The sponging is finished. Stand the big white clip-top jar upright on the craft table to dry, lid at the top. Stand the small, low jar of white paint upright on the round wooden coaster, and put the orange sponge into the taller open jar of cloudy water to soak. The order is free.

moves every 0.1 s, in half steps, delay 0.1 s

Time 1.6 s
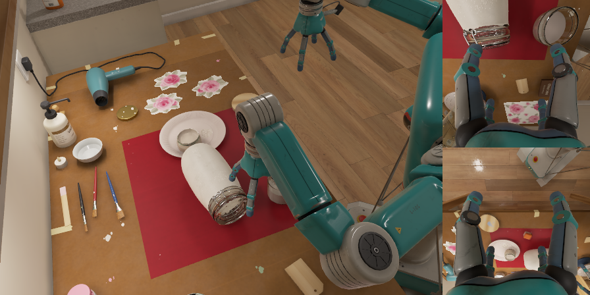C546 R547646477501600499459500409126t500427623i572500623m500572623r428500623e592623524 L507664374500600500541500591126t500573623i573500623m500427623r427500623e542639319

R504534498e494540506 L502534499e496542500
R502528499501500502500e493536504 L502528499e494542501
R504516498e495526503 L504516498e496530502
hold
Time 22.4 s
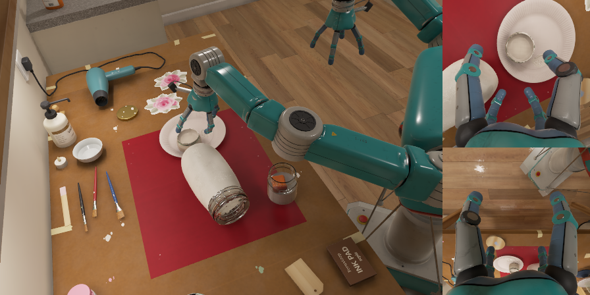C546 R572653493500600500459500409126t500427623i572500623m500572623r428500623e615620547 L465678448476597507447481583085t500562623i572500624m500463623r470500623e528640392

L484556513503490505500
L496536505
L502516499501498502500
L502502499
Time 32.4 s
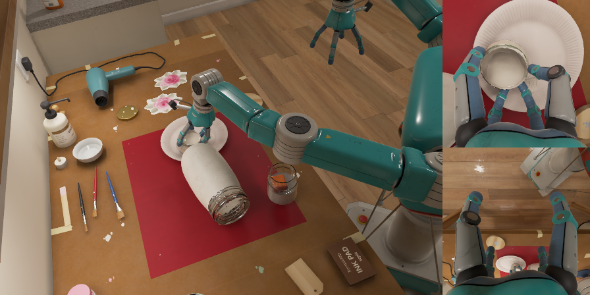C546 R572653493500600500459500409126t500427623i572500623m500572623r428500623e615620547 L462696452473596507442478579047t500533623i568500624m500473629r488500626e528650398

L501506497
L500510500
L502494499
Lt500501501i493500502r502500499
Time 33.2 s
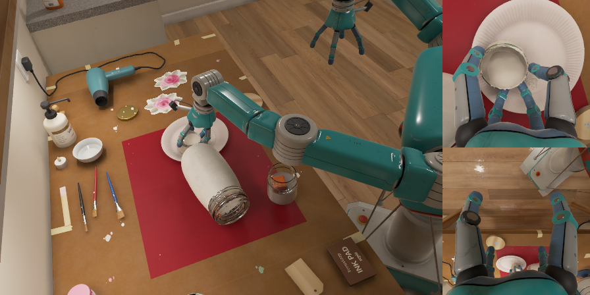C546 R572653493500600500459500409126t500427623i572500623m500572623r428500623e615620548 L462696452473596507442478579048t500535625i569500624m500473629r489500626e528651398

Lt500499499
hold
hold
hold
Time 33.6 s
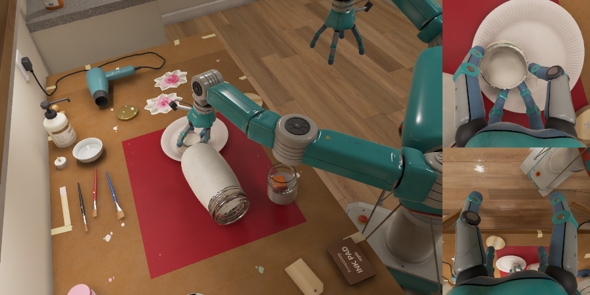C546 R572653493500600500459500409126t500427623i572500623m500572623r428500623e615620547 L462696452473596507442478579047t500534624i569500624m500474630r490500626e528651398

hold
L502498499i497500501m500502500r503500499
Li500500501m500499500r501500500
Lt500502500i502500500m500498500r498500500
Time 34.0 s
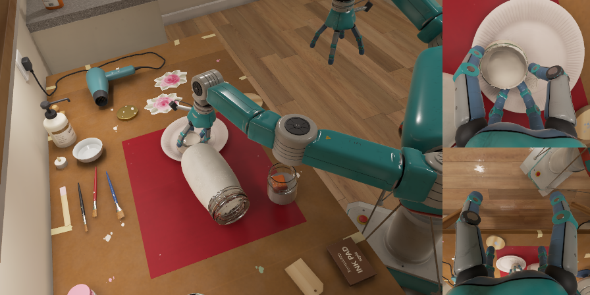C546 R572653493500600500459500409126t500427623i572500623m500572623r428500623e615620547 L462696452473596507442478579047t500534624i569500624m500474630r489500626e528651398

Lt500503500m500497499r497500500
Lt500505500m500496499r495500499
Lt500507500m500493497r489500499
Lt500514499i501500500m500483495r475500498
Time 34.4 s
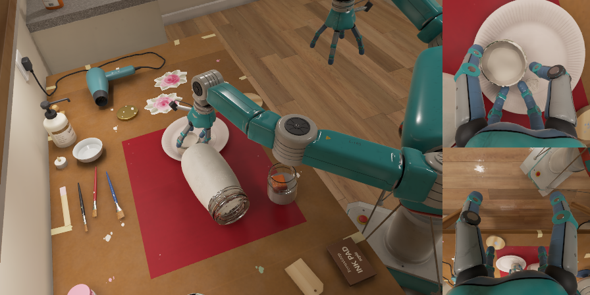C546 R572653493500600500459500409126t500427623i572500623m500572623r428500623e615620548 L462696452473596507442478579053t500538624i571500623m500471629r487500625e528651398

Lt500519499m500471494r462500498
Lt500524499m500467496r455500498
Lt500524499m500467497r458500498
Lr472500498
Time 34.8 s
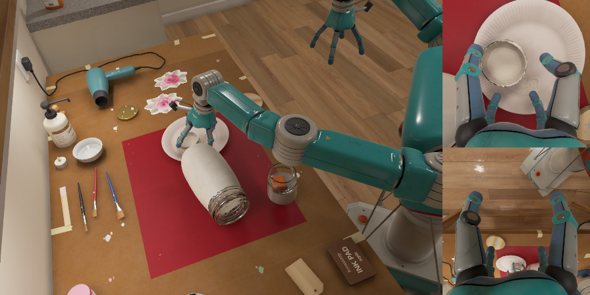C546 R572653493500600500459500409126t500427623i572500623m500572623r428500623e615620548 L462696452473596507442478579104t500560624i572500623m500443624r448500625e528651398

Lt500508500m500489499
Lt500503500
hold
hold
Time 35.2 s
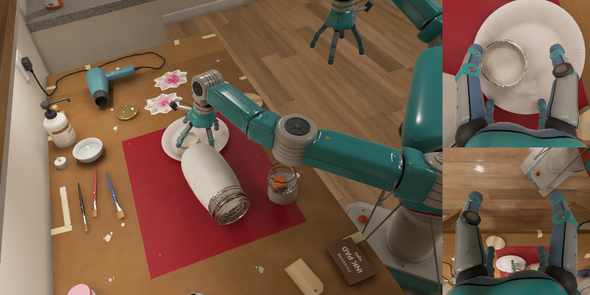C546 R572653493500600500459500409126t500427623i572500623m500572623r428500623e615620548 L462696452473596507442478579126t500573623i572500623m500427623r428500623e528651398

hold
Lt500499500
hold
hold
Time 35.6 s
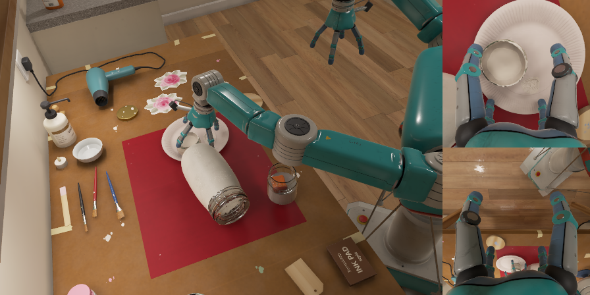C546 R572653493500600500459500409126t500427623i572500623m500572623r428500623e615620548 L462696452473596507442478579126t500573623i572500623m500427623r428500623e528651398

hold
hold
hold
hold
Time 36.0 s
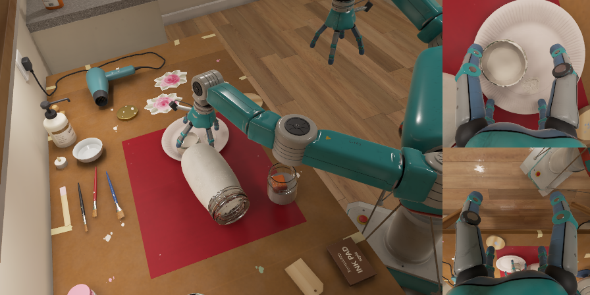C546 R572653493500600500459500409126t500427623i572500623m500572623r428500623e615620548 L462696452473596507442478579126t500572623i572500623m500427623r428500623e528651398

hold
hold
hold
hold
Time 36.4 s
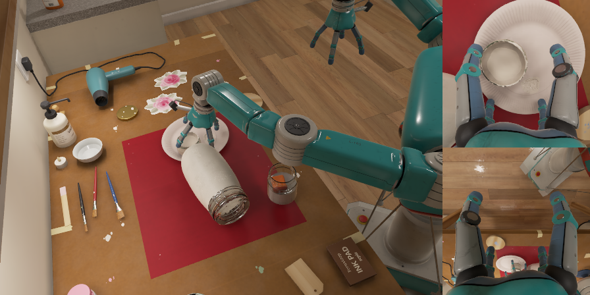C546 R572653493500600500459500409126t500427623i572500623m500572623r428500623e615620548 L462696452473596507442478579126t500572623i572500623m500427623r428500623e528651398

hold
hold
hold
hold
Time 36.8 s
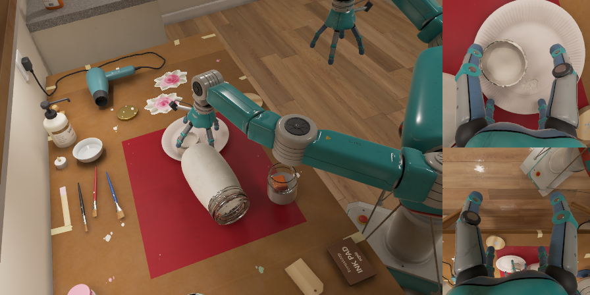C546 R572653493500600500459500409126t500427623i572500623m500572623r428500623e615620548 L462696452473596507442478579126t500572623i572500623m500427623r428500623e528651398

hold
hold
hold
hold
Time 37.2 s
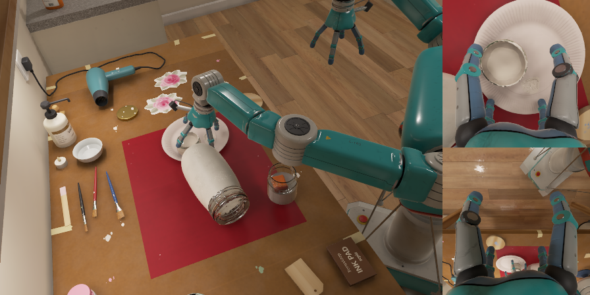C546 R572653493500600500459500409126t500427623i572500623m500572623r428500623e615620548 L462696452473596507442478579126t500572623i572500623m500427623r428500623e528651398

hold
hold
hold
hold
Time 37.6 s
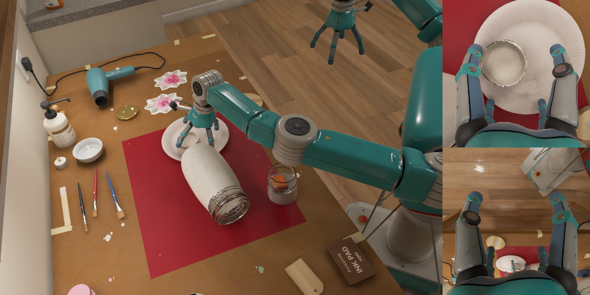C546 R572653493500600500459500409126t500427623i572500623m500572623r428500623e615620548 L462696452473596507442478579126t500572623i572500623m500427623r428500623e528651398

hold
hold
hold
hold
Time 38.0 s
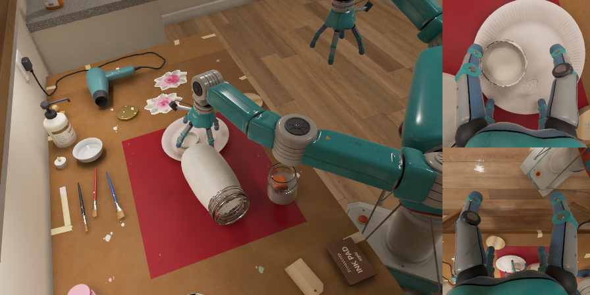C546 R572653493500600500459500409126t500427623i572500623m500572623r428500623e615620548 L462696452473596507442478579126t500572623i572500623m500427623r428500623e528651398

hold
hold
hold
hold
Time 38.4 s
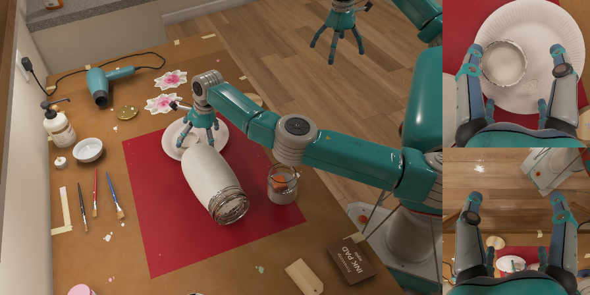C546 R572653493500600500459500409126t500427623i572500623m500572623r428500623e615620548 L462696452473596507442478579126t500572623i572500623m500427623r428500623e528651398

hold
hold
hold
hold
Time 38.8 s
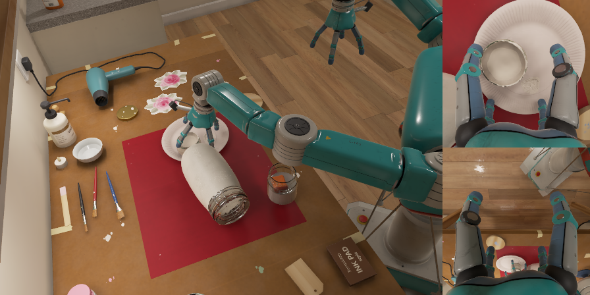C546 R572653493500600500459500409126t500427623i572500623m500572623r428500623e615620548 L462696452473596507442478579126t500572623i572500623m500427623r428500623e528651398

hold
hold
hold
hold
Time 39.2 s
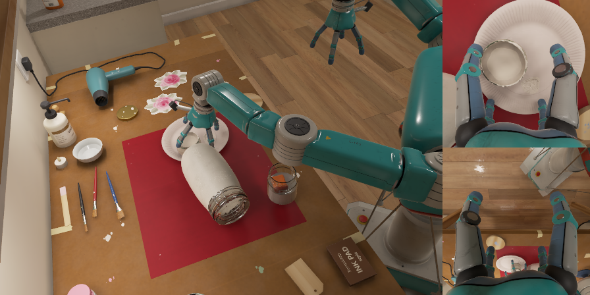C546 R572653493500600500459500409126t500427623i572500623m500572623r428500623e615620548 L462696452473596507442478579126t500572623i572500623m500427623r428500623e528651398

hold
hold
hold
hold
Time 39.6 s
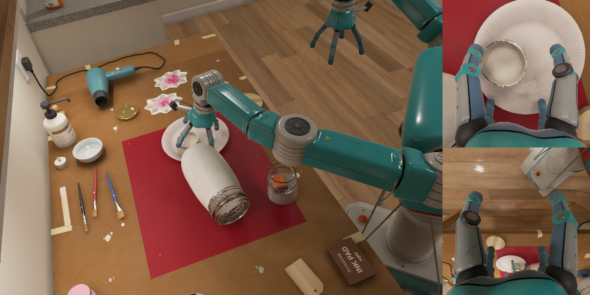C546 R572653493500600500459500409126t500427623i572500623m500572623r428500623e615620548 L462696452473596507442478579126t500572623i572500623m500427623r428500623e528651398

hold
hold
hold
hold
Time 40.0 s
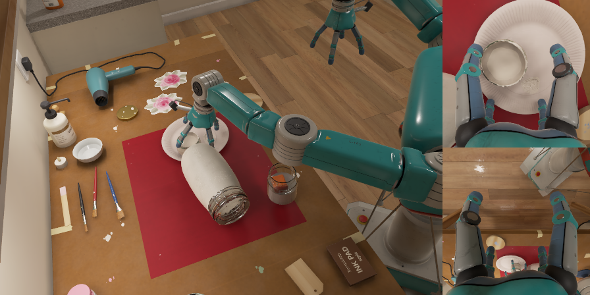C546 R572653493500600500459500409126t500427623i572500623m500572623r428500623e615620548 L462696452473596507442478579126t500572623i572500623m500427623r428500623e528651398

hold
L496490497498496501500t500494500i494500500m500506500r506500500
L491484496499490503500t500488500i488500500m500512500r512500500
L484486491498486505500t500488500m500512500r512500500
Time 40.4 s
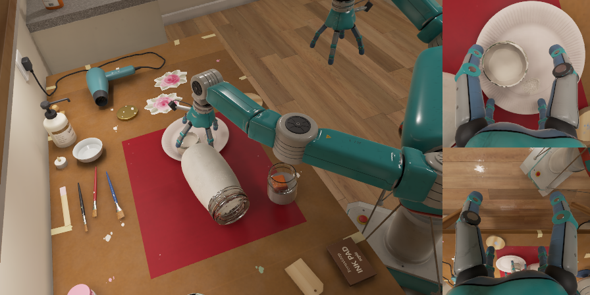C546 R572653493500600500459500409126t500427623i572500623m500572623r428500623e615620548 L461695452472596506441478578126t500569623i569500624m500430624r431500623e528651399

L477496483498482505500t500490499i490500499m500510499r510500499
L480508488498482505500t500495500i497500500m500504500r504500500
L487516493498484505500t500501500i497500500m500503500r503500500
L494518497497490504500t500502500m500502500
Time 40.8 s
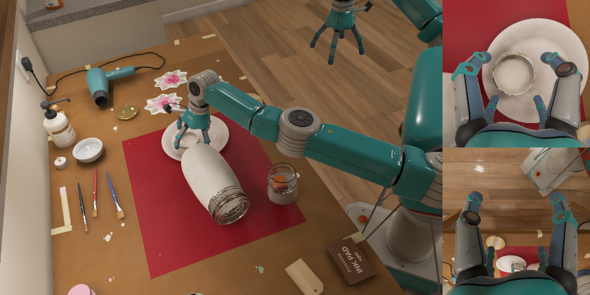C546 R572653493500600500459500409126t500427623i572500623m500572623r428500623e615620547 L457696450468595501432476570102t500557623i559500623m500441623r442500623e530651404

L496514497t500501500
L500506500t500501500r502500500
Lt500495501i492500501m500508501r509500501
L502498499t500497500i499500500m500500499r501500500
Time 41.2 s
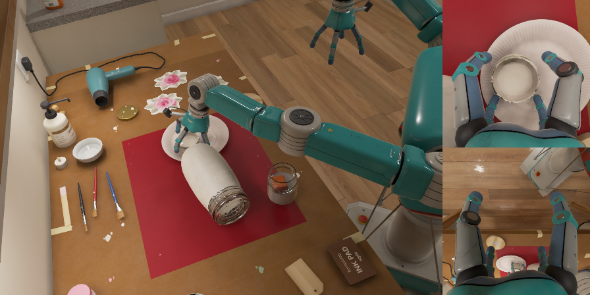C546 R572653493500600500459500409126t500427623i572500623m500572623r428500623e615620547 L456699449467595499430476568103t500560623i557500624m500443623r444500623e532653407

Lt500495500i495500500m500506500r505500500
Lt500500499i503500499m500497499r496500499
Lt500497500i497500499m500505500r504500500
Lt500496500i497500500m500505500r505500500
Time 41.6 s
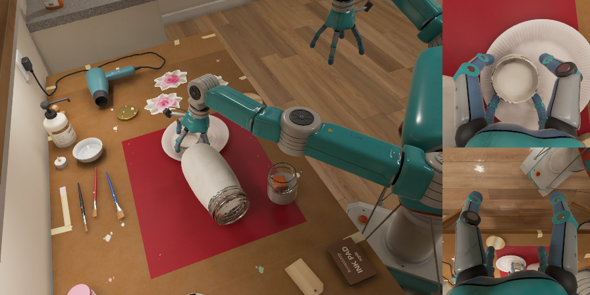C546 R572653493500600500459500409126t500427623i572500623m500572623r428500623e615620547 L456699449467595499431476568095t500555623i554500624m500447623r447500623e532653407

Lt500495500i496500500r505500500
Lt500496500i495500500m500505500r505500500
Lt500497500m500505500r505500500
Li496500500m500505500r505500500
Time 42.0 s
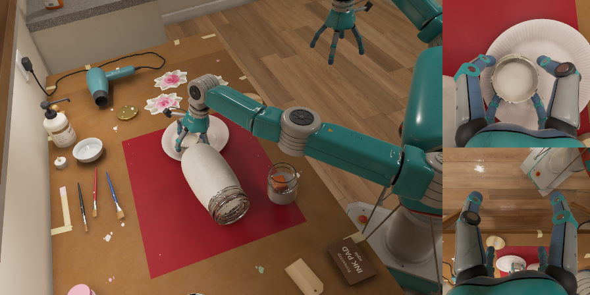C546 R572653493500600500459500409126t500427623i572500623m500572623r428500623e615620548 L456699449467595499431476568085t500550623i550500623m500452623r452500623e532653407

Lt500497500i495500500m500505500r505500500
Lt500497500i495500500m500505500r505500500
Lt500496500i495500500m500505500r505500500
Lt500496500i495500500m500505500r505500500
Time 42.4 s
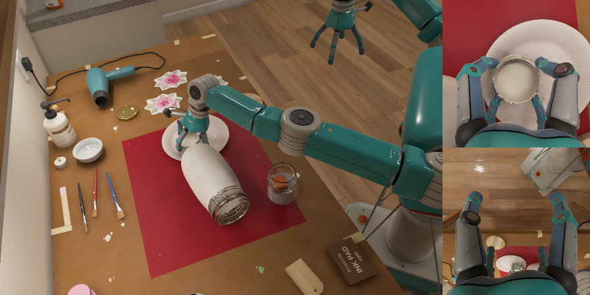C546 R572653493500600500459500409126t500427623i572500623m500572623r428500623e615620548 L456699449467595499431476568076t500547623i545500623m500457623r457500623e532653407

Lt500495500i500500499m500500501r501500500
Li494500499m500506499r506500499
Lt500489498i483500497m500517496r517500496
Lt500482496i472500493m500528491r527500492
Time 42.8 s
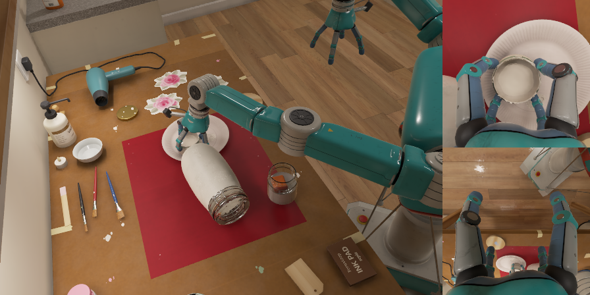C546 R572653493500600500459500409126t500427623i572500623m500572623r428500623e615620548 L456699449467595499430477568073t500545623i544500623m500458623r459500623e532653407

Lt500480495i471500492m500529491r528500491
Lt500481496i471500493r527500492
Lm500527492
hold
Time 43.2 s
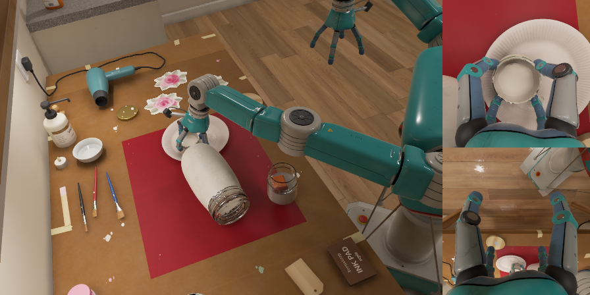C546 R572653493500600500459500409126t500427623i572500623m500572623r428500623e615620547 L456699449468595499430477568070t500544623i543500623m500461623r461500622e532653407

hold
hold
hold
hold
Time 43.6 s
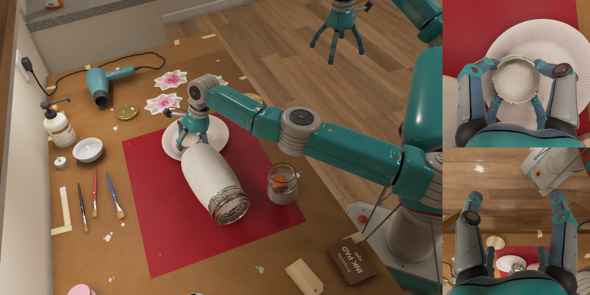C546 R572653493500600500459500409126t500427623i572500623m500572623r428500623e615620547 L456699449468595499430477568070t500544623i543500623m500461623r461500623e532653407

hold
hold
hold
L504486500
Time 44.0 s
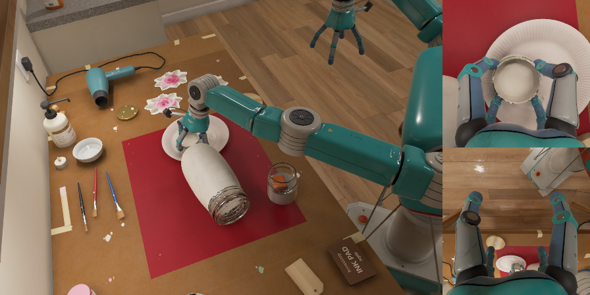C546 R572653493500600500459500409126t500427623i572500623m500572623r428500623e615620547 L456699449467595499430477568070t500544623i543500623m500461623r461500623e532653407

L510472502
L518458508
L530452518501504502500
L546458535501510502500
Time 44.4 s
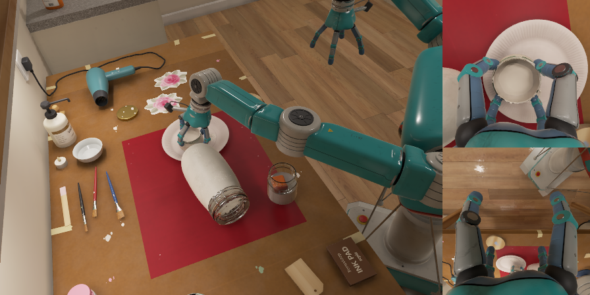C546 R572653493500600500459500409126t500427623i572500623m500572623r428500623e615620547 L458694451467594499431476568070t500544623i543500623m500461623r461500623e531651404

L558468549502514499500
L565478563502518499500
L569488570500520500500
L571494569500520500500
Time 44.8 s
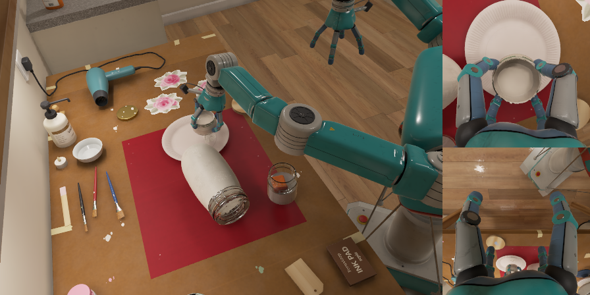C546 R572653493500600500459500409126t500427623i572500623m500572623r428500623e615620547 L471688463467594504439476576070t500544623i543500623m500461623r461500623e530646401

L571494569500520500500
L570492567500520500500
L568492568500518500500
L566492569500518500500t500479495i470500492m500529491r529500491
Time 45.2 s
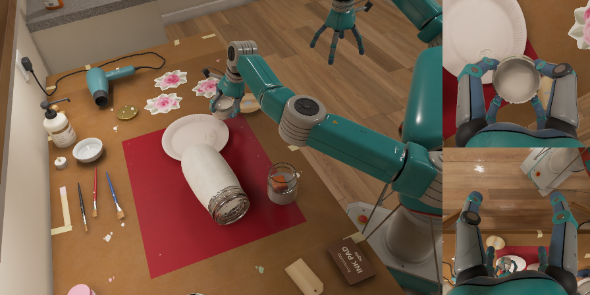C546 R572653493500600500459500409126t500427623i572500623m500572623r428500623e615620547 L486688478468594509451476584069t500544623i543500623m500461623r461500623e533645407

L566492569500520500500
L563500564500518500500
L558510557500514500500
L540516540502508499500
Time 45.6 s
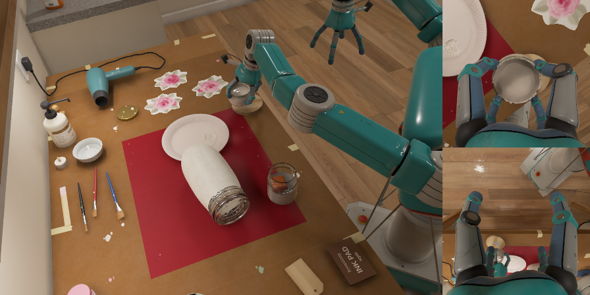C546 R572653493500600500459500409126t500427623i572500623m500572623r428500623e615620547 L499689493470595512463476590069t500543623i543500623m500461623r461500623e540645417

L522518520503504501500
L509512504
L503502501500500500500
hold
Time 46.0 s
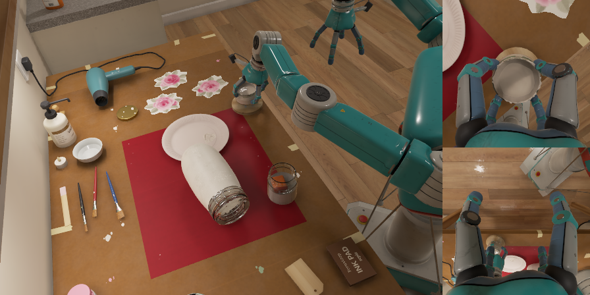C546 R572653493500600500459500409126t500427623i572500623m500572623r428500623e615620547 L503692497470594514466476591069t500543623i543500623m500461623r461500623e542647421

hold
hold
hold
hold
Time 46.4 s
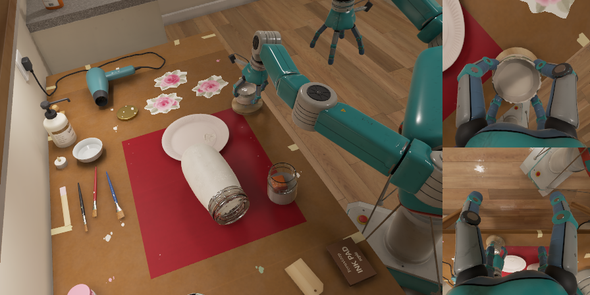C546 R572653493500600500459500409126t500427623i572500623m500572623r428500623e615620547 L503692497470595514466476591069t500543623i543500623m500461623r461500623e543647421

L501504497
L500512496
L500514496
L501512497
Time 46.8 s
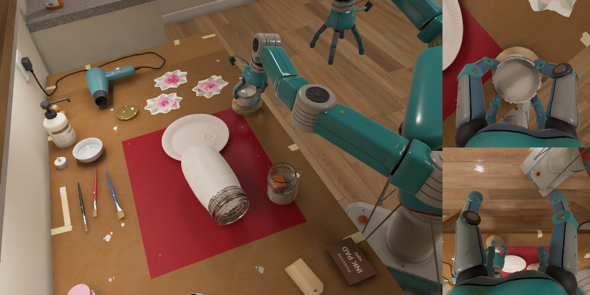C546 R572653493500600500459500409126t500427623i572500623m500572623r428500623e615620548 L503695497471595514465476591069t500543623i543500623m500461623r461500623e542648421

hold
L502498499
hold
hold
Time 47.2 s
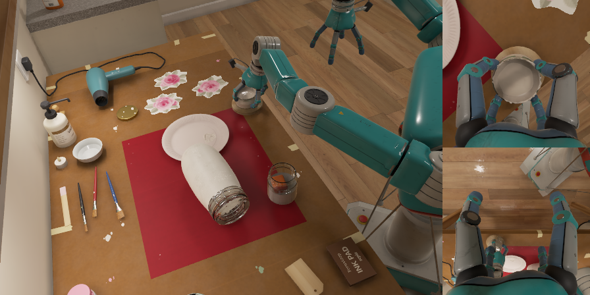C546 R572653493500600500459500409126t500427623i572500623m500572623r428500623e615620548 L503696497470595514465476591069t500543623i543500623m500461623r461500623e541649420

L502496499t500482496i473500493m500526492r525500492
Lt500485498i475500495m500523495r523500495
Lt500507503i500500504m500498504r498500504
Lt500539495i536500497m500461498r461500498
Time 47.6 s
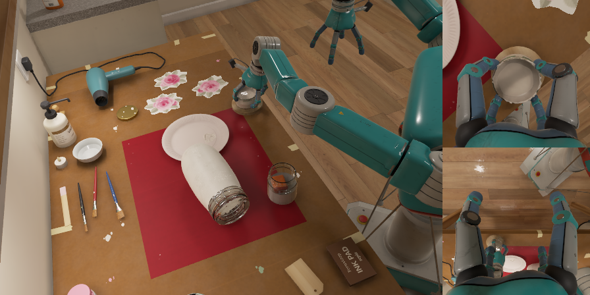C546 R572653493500600500459500409126t500427623i572500623m500572623r428500623e615620548 L503696497470595514466476591070t500544623i543500623m500461623r461500623e541649420

Lt500554483i550500487m500443485r443500485
Lt500549477i556500474m500444477r442500475
Lt500527480i536500475m500464475r464500475
Lt500512487i519500483m500482483r482500483
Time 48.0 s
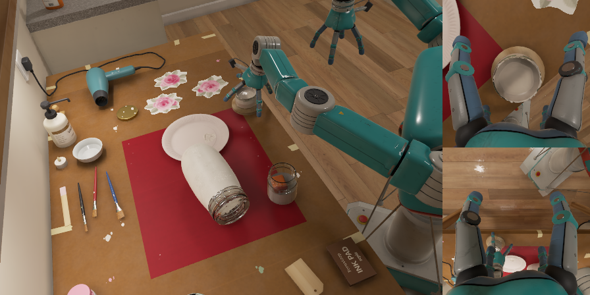C546 R572653493500600500459500409126t500427623i572500623m500572623r428500623e615620548 L503696497470595514466476591126t500597608i593500611m500407612r406500611e541649420

hold
hold
Lm500496495
hold
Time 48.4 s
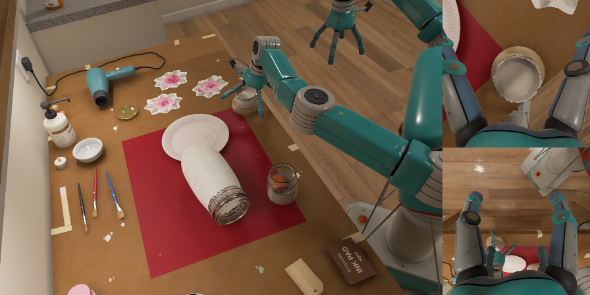C546 R572653493500600500459500409126t500427623i572500623m500572623r428500623e615620548 L503696497470595514466476591126t500603601i604500601m500398603r397500601e541649420

hold
hold
hold
hold
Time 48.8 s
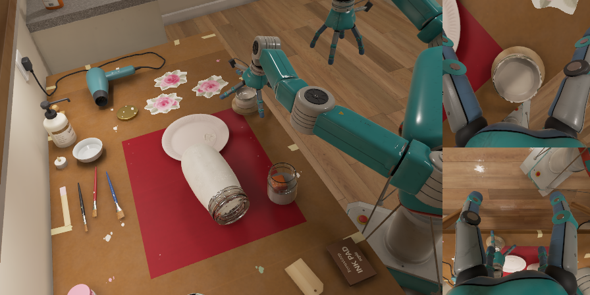C546 R572653493500600500459500409126t500427623i572500623m500572623r428500623e615620548 L503696497470595514466476591126t500603602i604500600m500398602r396500601e541649420

hold
hold
hold
hold
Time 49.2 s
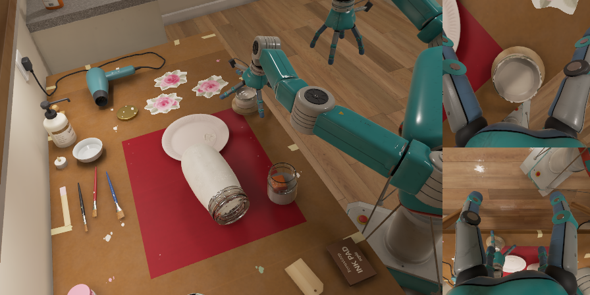C546 R572653493500600500459500409126t500427623i572500623m500572623r428500623e615620548 L503696497470595514466476591126t500603602i604500600m500398602r396500601e541649420

hold
hold
hold
hold
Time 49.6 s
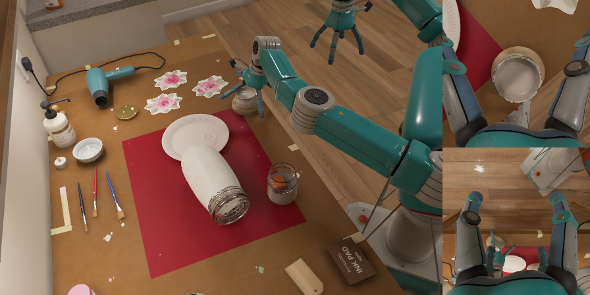C546 R572653493500600500459500409126t500427623i572500623m500572623r428500623e615620548 L503696497470595514466476591126t500603602i604500600m500397602r396500600e541649420

hold
hold
hold
hold
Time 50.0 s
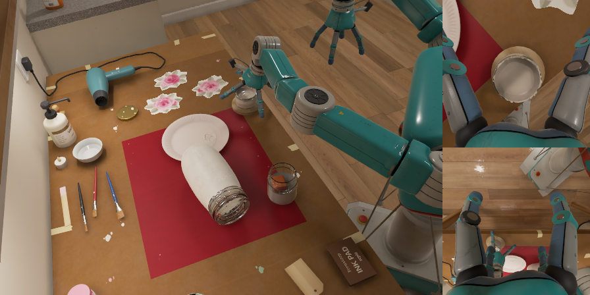C546 R572653493500600500459500409126t500427623i572500623m500572623r428500623e615620548 L503696497470595514466476591126t500603602i604500600m500397602r396500600e541649420

hold
hold
hold
hold
